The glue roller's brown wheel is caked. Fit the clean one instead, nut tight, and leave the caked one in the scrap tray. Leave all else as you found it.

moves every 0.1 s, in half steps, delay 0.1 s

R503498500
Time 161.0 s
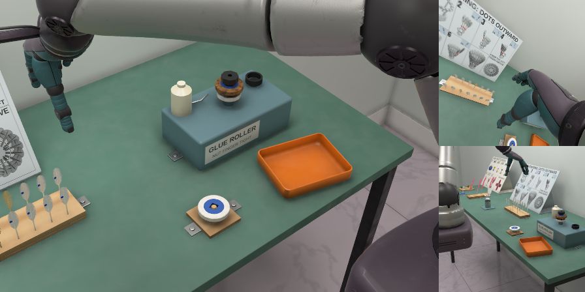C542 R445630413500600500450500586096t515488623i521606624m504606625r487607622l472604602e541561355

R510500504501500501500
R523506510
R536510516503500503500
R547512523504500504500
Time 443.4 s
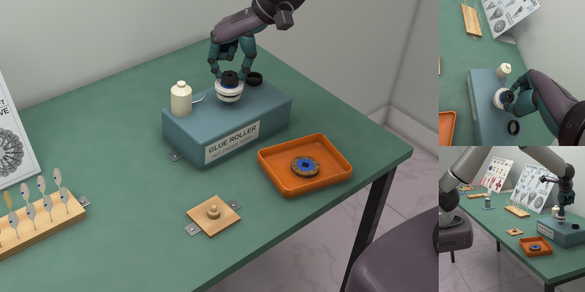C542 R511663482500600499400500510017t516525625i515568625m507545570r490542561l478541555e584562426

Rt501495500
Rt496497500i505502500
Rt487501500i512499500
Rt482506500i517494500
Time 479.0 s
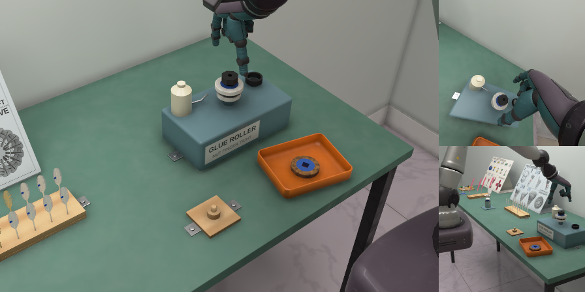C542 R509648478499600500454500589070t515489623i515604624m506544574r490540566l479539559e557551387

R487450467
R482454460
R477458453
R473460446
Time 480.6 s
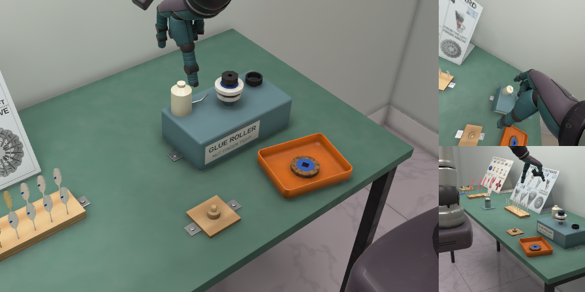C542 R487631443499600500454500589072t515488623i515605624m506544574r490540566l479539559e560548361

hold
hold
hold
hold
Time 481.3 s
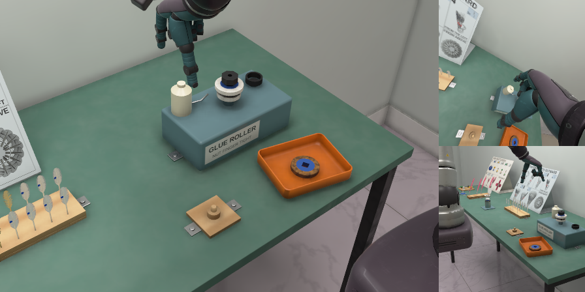C542 R487631443499600500454500589072t515488623i515605624m506544574r490540566l479539559e560548361

hold
hold
hold
hold
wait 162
done
